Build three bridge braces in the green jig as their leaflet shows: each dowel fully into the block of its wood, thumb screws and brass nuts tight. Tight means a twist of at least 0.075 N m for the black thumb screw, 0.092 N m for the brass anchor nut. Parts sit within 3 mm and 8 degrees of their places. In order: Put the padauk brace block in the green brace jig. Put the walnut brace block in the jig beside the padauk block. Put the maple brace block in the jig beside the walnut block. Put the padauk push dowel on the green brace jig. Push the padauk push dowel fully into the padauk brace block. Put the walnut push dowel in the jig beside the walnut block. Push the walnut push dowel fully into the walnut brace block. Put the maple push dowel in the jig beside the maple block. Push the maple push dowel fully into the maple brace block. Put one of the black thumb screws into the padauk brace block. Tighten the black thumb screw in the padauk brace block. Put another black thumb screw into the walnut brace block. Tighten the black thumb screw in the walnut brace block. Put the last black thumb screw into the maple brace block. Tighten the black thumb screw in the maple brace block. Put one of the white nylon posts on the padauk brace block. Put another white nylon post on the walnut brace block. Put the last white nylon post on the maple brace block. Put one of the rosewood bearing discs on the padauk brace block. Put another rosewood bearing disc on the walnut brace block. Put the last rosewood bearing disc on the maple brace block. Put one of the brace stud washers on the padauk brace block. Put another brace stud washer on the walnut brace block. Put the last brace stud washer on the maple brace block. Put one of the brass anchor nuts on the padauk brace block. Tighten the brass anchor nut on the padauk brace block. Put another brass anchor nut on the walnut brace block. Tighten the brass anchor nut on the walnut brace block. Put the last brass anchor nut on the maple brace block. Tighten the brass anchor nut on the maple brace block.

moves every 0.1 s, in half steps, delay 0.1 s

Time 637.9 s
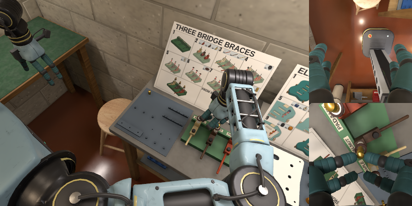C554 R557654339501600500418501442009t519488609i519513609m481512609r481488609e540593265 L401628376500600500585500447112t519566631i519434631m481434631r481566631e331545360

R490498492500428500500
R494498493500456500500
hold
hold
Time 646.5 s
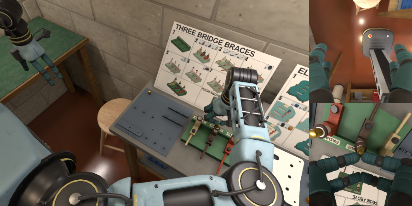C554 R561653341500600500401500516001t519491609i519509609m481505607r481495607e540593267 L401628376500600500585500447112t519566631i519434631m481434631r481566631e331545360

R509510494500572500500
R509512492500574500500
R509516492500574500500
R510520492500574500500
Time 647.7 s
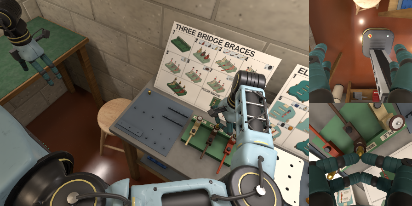C554 R564654337499600500469500595002t519491607i519509608m481505607r481495607e540594266 L401628376500600500585500447112t519566631i519434631m481434631r481566631e332544360

R502518498
hold
hold
hold
R502510498
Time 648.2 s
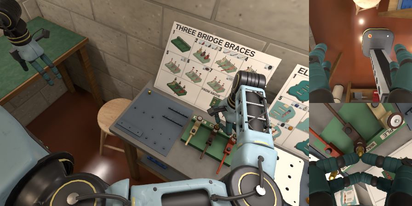C554 R564654337499600499473500596002t519491607i519509608m481505607r481495607e540594266 L401628376500600500585500447112t519566631i519434631m481434631r481566631e332545360

R502504498t500509494i500486490m500489491r500511491
R502500498t500503498i500495497m500496497r500504497
R500498498t500499500i500501500m500501500r500499500
R500498498t500497500i500503500m500503500r500497500
hold
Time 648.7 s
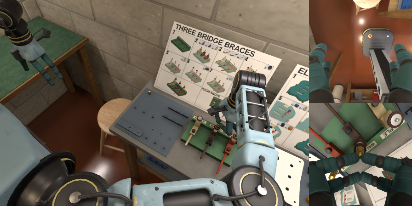C554 R565654337499600499473501596002t519491608i519509608m481506608r481494607e540594266 L401628376500600500585500447112t519566631i519434631m481434631r481566631e332545360

Ri500502500
Ri500501500m500504500r500497500
Rt500500501i500501501m500504501r500496501
hold
R498494498t500497501i500503501m500505501r500495501
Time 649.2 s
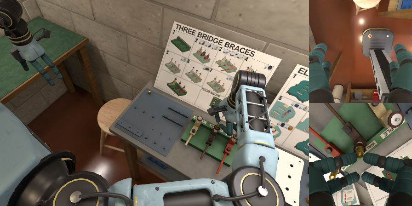C554 R565654337500600499473501596007t519488608i519512608m481510608r481490608e540594265 L401628376500600500585500447112t519566631i519434631m481434631r481566631e331545360

R498484498r500496501
R489474506500490500500
R474466522500472500500
R454468543502446500500i500501500
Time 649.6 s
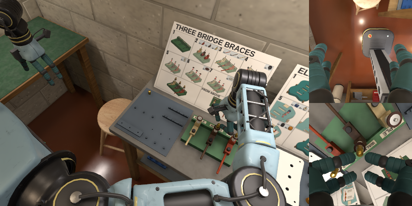C554 R564652337500600499472501596013t519485609i519514609m481515609r481486609e540593265 L401628376500600500585500447112t519566631i519434631m481434631r481566631e331545360

R433474561500424500500
R416486575500406500500
R405494582500396500500
R401500583500392500500t500499500i500501500m500501500r500499500e481500572
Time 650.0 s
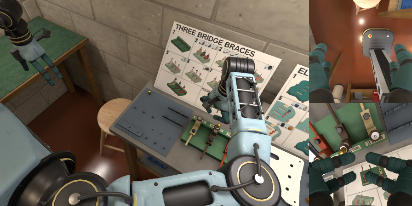C554 R555648346500600499439501579014t519485609i519515609m481515609r481485609e539593272 L401628376500600500585500447112t519566631i519434631m481434631r481566631e332545360

R397504582502390500500e478498576
R396508578502390500500t500498500i500502500m500502500r500498500
R396512576500390500500
R397514573500390500500r500498500
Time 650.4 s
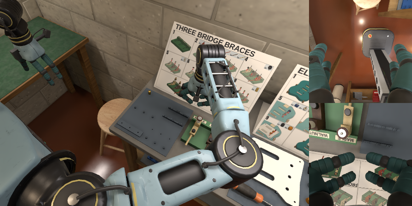C554 R539648360501600499404501529016t519484609i519516609m481516609r481484609e536593284 L401628376500600500585500447112t519566631i519434631m481434631r481566631e331545360

R396518569500390502500t500499500i500501500m500501500
R396520568502390502500
R395524564502390502500e450508572
R399526561502390500500e446506571
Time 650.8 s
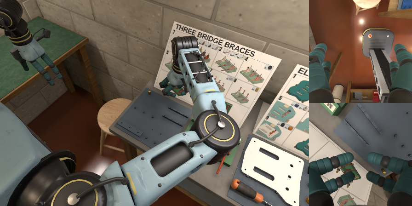C554 R522651372500600499406500467019t519483609i519517609m481517609r481482609e529594296 L401628376500600500585500447112t519566631i519434631m481434631r481566631e331545360

R401530560502390500500e439510568
R404538558502390500500e434514565
R407544555502392500500e430516562
R418554548502402500500
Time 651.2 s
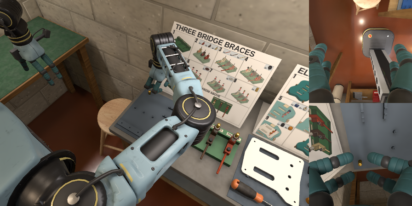C554 R506656383500600499443500418019t519482609i519518609m481518609r481482609e520596308 L401628376500600500585500447112t519566631i519434631m481434631r481566631e331545360

R433560539502418502500
R455558526502442502500
R474550514502466500500
R491534504
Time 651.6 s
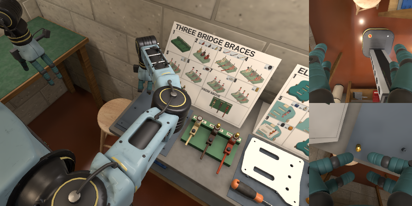C554 R494666390500600499489499401019t519482609i519518609m481518609r481482609e509600316 L401628377500600500585500447112t519566631i519434631m481434631r481566631e331545360

hold
hold
hold
hold
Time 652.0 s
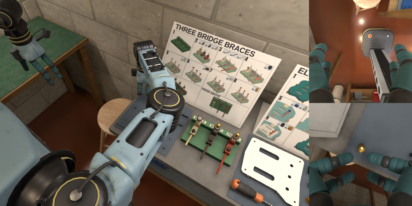C554 R493670391500600500496500400019t519482609i519518609m481518609r481482609e506602317 L401628376500600500585500447112t519566631i519434631m481434631r481566631e331545360

hold
hold
R501500496
hold
hold
R501498496
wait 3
R502508498500512502500
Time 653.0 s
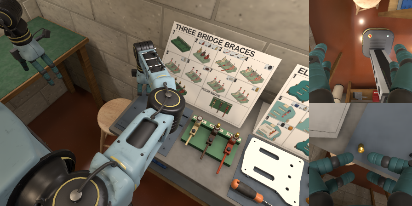C554 R493670391501600500496500400019t519482609i519518609m481518609r481482609e507602316 L401628377500600500585500447112t519566631i519434631m481434631r481566631e331545360

R504518499500522502500
R504526499500528502500
R502530500500526500500
R502524500
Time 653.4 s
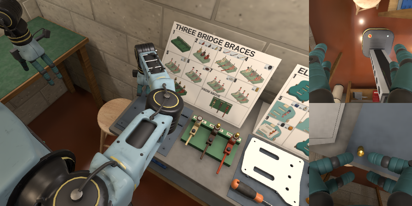C554 R493673391500600500484500401019t519482609i519518609m481518609r481482609e506603317 L401628377500600500585500447112t519566631i519434631m481434631r481566631e331545360

R500518498
hold
hold
hold
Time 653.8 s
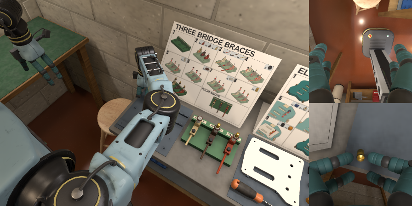C554 R493676392500600500479500402019t519482609i519518609m481518609r481482609e504605317 L401628377500600500585500447112t519566631i519434631m481434631r481566631e331545360

Rt500505500i500495500m500495500r500505500
hold
Rt500505500i500495500m500495500r500505500
Rt500505500i500495500m500495500r500505500
Rt500501500i500499500m500495500r500505500
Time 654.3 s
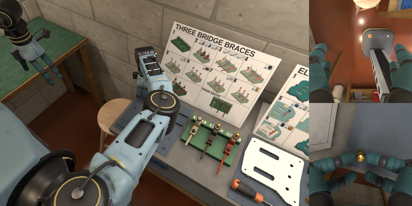C554 R493676392500600500479500402010t519487609i519513609m481513609r481487609e504605317 L401628377500600500585500447112t519566631i519434631m481434631r481566631e331545360

Rt500499500m500495500r500505500
Ri500500499m500495500r500505500
R502500498m500495500r500505500
Rt500502499i500498498m500499499r500501499
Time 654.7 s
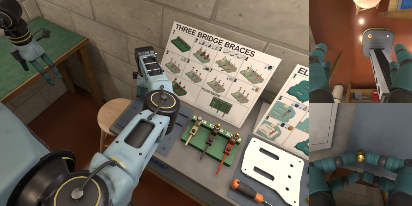C554 R493676392500600500479500402010t519487610i519513610m481508609r481492609e504605317 L401628376500600500585500447112t519566631i519434631m481434631r481566631e331545360

Rt500504498i500495497m500498497r500502497
Rt500504497i500494497m500497496r500503496
Rt500504498
Rm500497498r500503498
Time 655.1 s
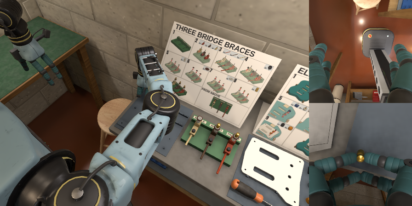C554 R493676392500600500479500402008t519488609i519512609m481506608r481493608e504605317 L401628377500600500585500447112t519566631i519434631m481434631r481566631e331545360

hold
hold
R501492496500502500500
R501486496
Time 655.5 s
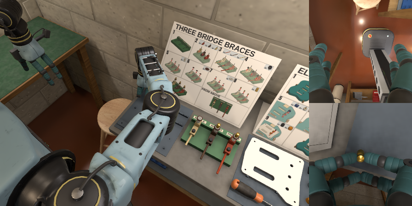C554 R493676392500600500479500402007t519489609i519512609m481506608r481494607e504605317 L401628377500600500585500447112t519566631i519434631m481434631r481566631e331545360

R501472496
R507458492500502500500
R526436476500508500500
R548418455500514500500e573460460
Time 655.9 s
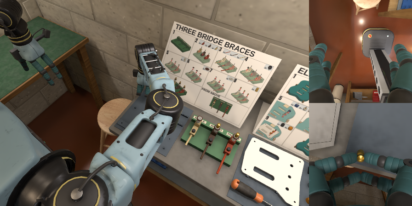C554 R494672391500600500478500402007t519489609i519512609m481506608r481494607e506603317 L401628377500600500585500447112t519566631i519434631m481434631r481566631e331545360

R573412431500520502500
R590416415500524502500
R602426406498526502500
R606436401498528500500
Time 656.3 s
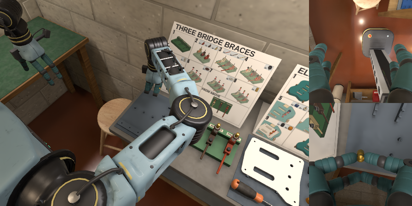C554 R505658381500600501467501406007t519489609i519512609m481506608r481494607e520597307 L401628376500600500585500447112t519566631i519434631m481434631r481566631e331545360

R609444399498530500500
R611454396498532500500e562476397
R613462396496532501500e551476395
R609472399496530501500
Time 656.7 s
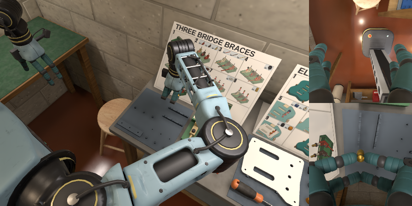C554 R523649365500600502452502412007t519489609i519512609m481506608r481494607e533594290 L401628376500600500585500447112t519566631i519434631m481434631r481566631e331545360

R599484409498526500500
R582496423498522500500
R556508445498516500500
R534514466
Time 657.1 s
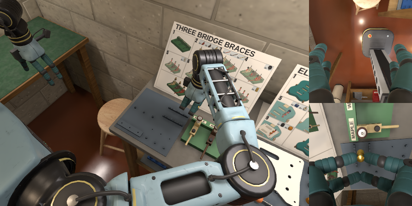C554 R539647351500600501440501420007t519489609i519512609m481506608r481494607e538591275 L401628376500600500585500447112t519566631i519434631m481434631r481566631e331545360

hold
R507506492
hold
hold
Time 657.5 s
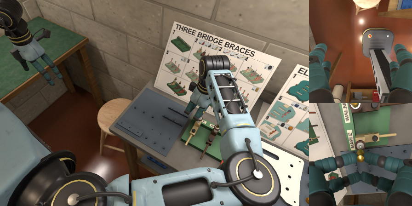C554 R542649348500600500438500422007t519489609i519512609m481506608r481494607e539592271 L401628376500600500585500447112t519566631i519434631m481434631r481566631e331545360

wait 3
R496500501
hold
hold
R498498498
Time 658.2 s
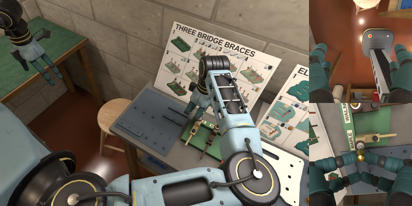C554 R542649348500600500438500422007t519489609i519512609m481506608r481494607e539592271 L401628376500600500585500447112t519566631i519434631m481434631r481566631e332545360

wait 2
R498500498
R500506498
R500510498
R500512498
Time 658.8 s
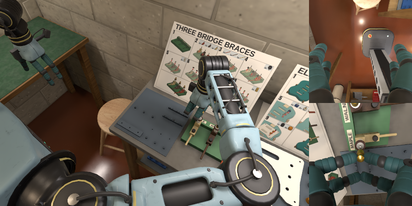C554 R542650348500600500438500422007t519489609i519512609m481506608r481494607e539592271 L401628376500600500585500447112t519566631i519434631m481434631r481566631e332545360

R498512498
R498512498
R498512498
R500512498
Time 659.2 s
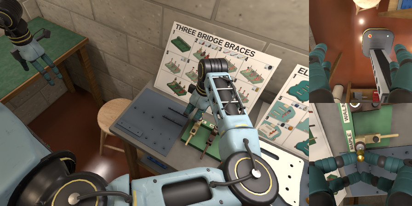C554 R541652348500600500438500422007t519489609i519512609m481506608r481494607e539593271 L401628376500600500585500447112t519566631i519434631m481434631r481566631e332545360

R500512498
R500512498
R500510498
R500510498
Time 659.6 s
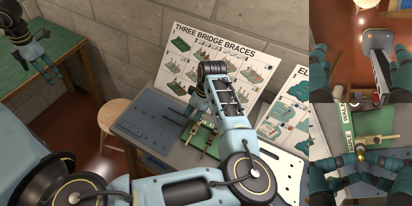C554 R542654348500600500438500422007t519489609i519512609m481506608r481494607e539594272 L401628376500600500585500447112t519566631i519434631m481434631r481566631e331545360

R500510498
R498510498
hold
R498504498
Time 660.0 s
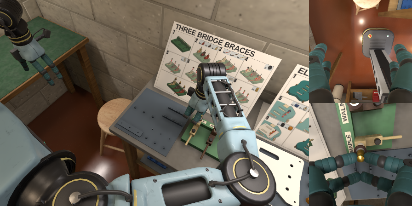C554 R542656348500600500438500422007t519489609i519512609m481506608r481494607e539594272 L401628376500600500585500447112t519566631i519434631m481434631r481566631e331545360

hold
hold
R500502498500512500500
R502502502500530500500
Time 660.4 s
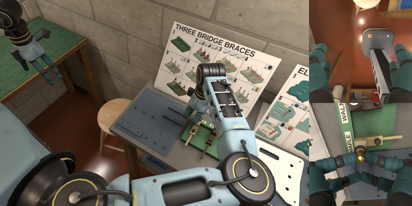C554 R541656348500600500437500422006t519489609i519511609m481506608r481494607e539594272 L401628376500600500585500447112t519566631i519434631m481434631r481566631e332545360

R509502504500570500500
R514502507500606500500e498498509
R518502506500634500500
R521502504500646500500
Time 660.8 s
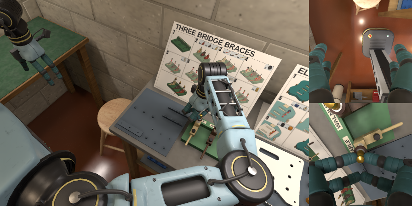C554 R543656349500600500412500453006t519489609i519511608m481506608r481494607e539595273 L401628376500600500585500447112t519566631i519434631m481434631r481566631e332545360

R522502499500650500500
R521502493500650500500
R520502489502650500500e502500498
R519502486500652500500
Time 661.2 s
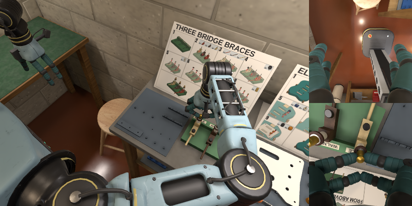C554 R547656349500600500406500534006t519489608i519511608m481506608r481494607e538595274 L401628376500600500585500447112t519566631i519434631m481434631r481566631e331545360

R517500482500652500500
R512502479500652500500
R507502476500652500500
R503502475500652500500e503500477
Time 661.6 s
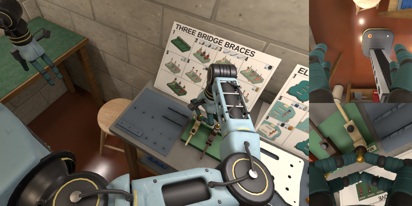C554 R549656347500600499464500593006t519489608i519511609m481506608r481494607e539595272 L401628376500600500585500447112t519566631i519434631m481434631r481566631e331545360

R498502474500652500500e504500479
R495502475500650500500e504498479
R489502478500650500500
R484502481500650500500
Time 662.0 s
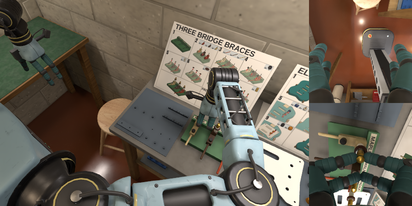C554 R549656343500600500546500589006t519489608i519511609m481506608r481494607e539595268 L401628376500600500585500447112t519566631i519434631m481434631r481566631e332545360

R480502484500652500500
R477500489500652500500
R478500492500652500500e500502492
R477502497500652500500
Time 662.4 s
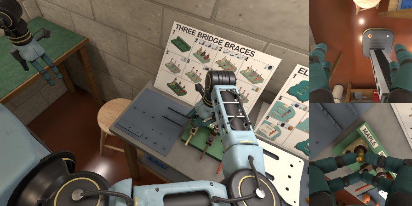C554 R546656341500600500597500524006t519489608i519511608m481506608r481494607e539596265 L401628376500600500585500447112t519566631i519434631m481434631r481566631e332545360

R476502501500652500500
R477502507498648500500
R480500511498638500500
R484502512500624500500e499500513
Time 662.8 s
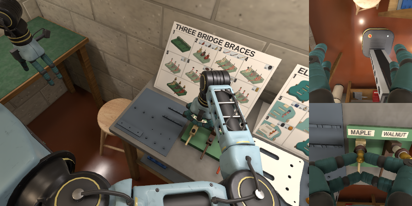C554 R543656341500600500582500443006t519489609i519511609m481506608r481494607e539597265 L401628376500600500585500447112t519566631i519434631m481434631r481566631e332545360

R490502508500596500500e499502513
R493502506500566500500e499498506
R495500503500538502500e499502506
hold
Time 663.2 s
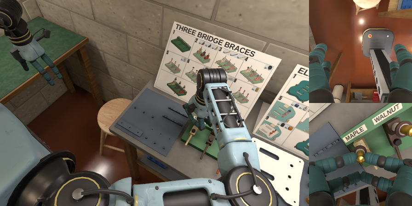C554 R541656343500600500543500410006t519489608i519511609m481506608r481494607e539597266 L401628376500600500585500447112t519566631i519434631m481434631r481566631e332545360

hold
R500500498500502500500
hold
hold
Rt500502499i500498499m500499499r500501499
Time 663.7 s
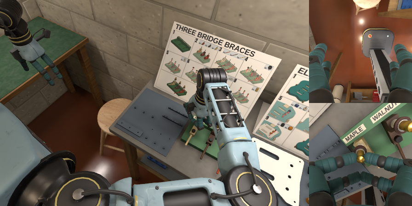C554 R541656343500600500538500408007t519489609i519512609m481506608r481493608e539597267 L401628376500600500585500447112t519566631i519434631m481434631r481566631e331545360

Rt500500499i500500499m500499500r500499500
Rt500498500i500502500m500502500r500498500
Rt500496500i500504500m500504500r500496500
Rt500494500i500506500m500509500r500492500
Rt500494501m500509501r500492501
Rt500498500i500502500
hold
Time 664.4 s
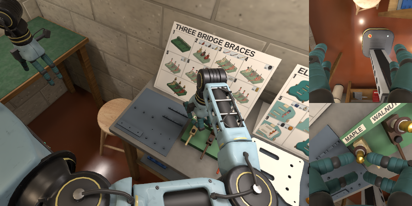C554 R541656343500600500538500408018t519483609i519517609m481513608r481486608e539597267 L401628376500600500585500447112t519566631i519434631m481434631r481566631e331545360

R500498498500494500500t500501500
R499496496500482500500
R502496491500452500500
R507494486500414500500
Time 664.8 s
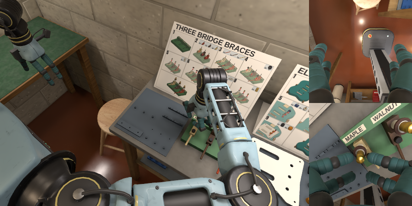C554 R541656343500600500541500409019t519483609i519518609m481517609r481484609e539597266 L401628376500600500585500447112t519566631i519434631m481434631r481566631e331545360

R513494485500380500500
R517494486500362500500
R520494488500354500500e501492496
R521494491500352500500e502488498
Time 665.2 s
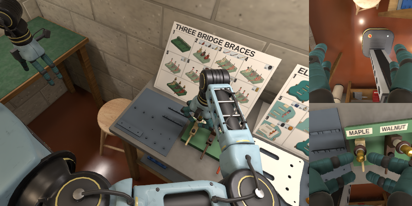C554 R543655341500600500584500446018t519483609i519517609m481517609r481484609e539597265 L401628376500600500585500447112t519566631i519434631m481434631r481566631e331545360

R522492497500350500500
R521492504500350500500
R520492508500350500500
R517494513500350500500
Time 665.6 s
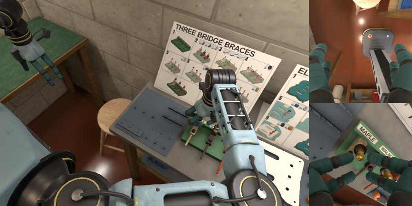C554 R547655341500600500596500527018t519483609i519517609m481517609r481484609e539595265 L401628376500600500585500447112t519566631i519434631m481434631r481566631e332545360

R516494515502350500500e499496523
R512494518502350500500e499492523
R507494521500350500500i500499500
R500494520500352500500
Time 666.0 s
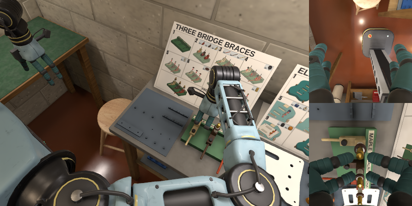C554 R550654343500600500543500590018t519483609i519517609m481517609r481484609e539595267 L401628376500600500585500447112t519566631i519434631m481434631r481566631e332545360

R496494521500352500500t500501499m500498499r500501499
R490496521502350500500t500503498i500497498m500496497r500504498
R488498519502350500500t500501500i500499500m500499500r500501500e497498523
R483498516502350500500t500502500i500497499m500497499r500503499e498494519
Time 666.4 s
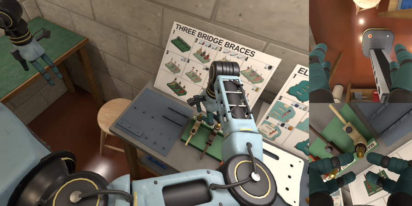C554 R550653347500600500461500592016t519484608i519516608m481515608r481485608e539595271 L401628376500600500585500447112t519566631i519434631m481434631r481566631e332545360

R480498512500350498500t500499501i500500501m500500501r500500501e498496517
R477498507500350498500t500502499i500497499m500497499r500503499e499496513
R474500504500352500500t500500501i500500501m500500501r500500501e499498504
R475500497500352500500t500502499i500497499m500498499r500502499e500498500
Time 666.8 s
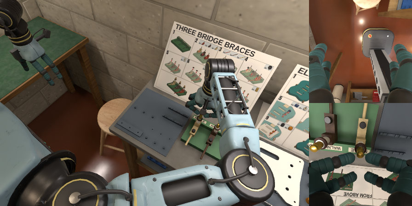C554 R547653350500600500405500531013t519485608i519514608m481514608r481487608e538594273 L401628376500600500585500447112t519566631i519434631m481434631r481566631e331545360

R476498493500350500500t500500501i500500501m500500501r500500501e501498496
R477498489500350500500t500502499i500497499m500497499r500503499e502498489
R481498486500358500500t500500501i500500501m500500501r500500501e503494485
R484498483500368500500t500502499i500497499m500498499r500502499
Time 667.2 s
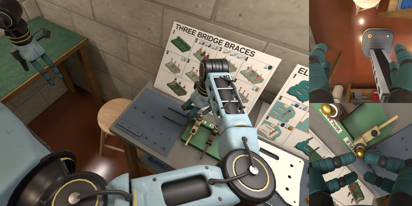C554 R543653349500600500414500449011t519486608i519513608m481512608r481488608e539593273 L401628376500600500585500447112t519566631i519434631m481434631r481566631e331545360

R488498484500392500500t500500501i500500501m500500501r500500501
R493500487500420500500t500501501m500501501r500499501
R496500491500450502500i500501501
R499500494500474502500
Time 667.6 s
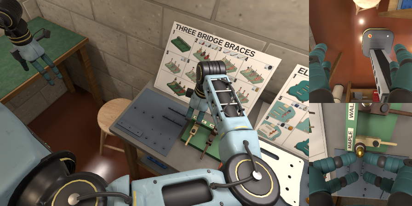C554 R541653347500600500463500407008t519487609i519512608m481511608r481489608e539593270 L401628376500600500585500447112t519566631i519434631m481434631r481566631e331545360

hold
hold
R498498498
hold
